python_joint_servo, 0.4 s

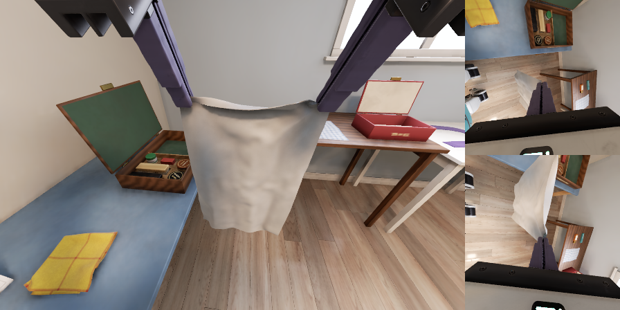R joints 140 32 -82 105 110 -102 -14, 394 -109 463, 53 0 -85, 85 0 53, 2. L joints 150 31 -94 105 -64 94 -17, 394 104 464, 53 0 -85, 85 0 53, 2. Torso joints 360. Base. Head 5 35. Camera 158 8 526, 82 7 -57, 9 -100 0
right.servo_j([2.452, 0.558, -1.434, 1.835, 1.925, -1.788, -0.237])
right.gripper.move(0.002)
left.servo_j([2.622, 0.548, -1.639, 1.825, -1.114, 1.648, -0.292])
left.gripper.move(0.002)
torso.move(0.360)
base.move(0.000, 0.000, 0.000)
head.move(0.088, 0.612)

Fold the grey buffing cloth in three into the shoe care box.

right.servo_j([2.451, 0.553, -1.435, 1.831, 1.923, -1.787, -0.237])
right.gripper.move(0.000)
left.servo_j([2.621, 0.552, -1.639, 1.828, -1.115, 1.648, -0.294])
left.gripper.move(0.000)
base.move(0.000, 0.000, -0.050)
head.move(0.086, 0.612)
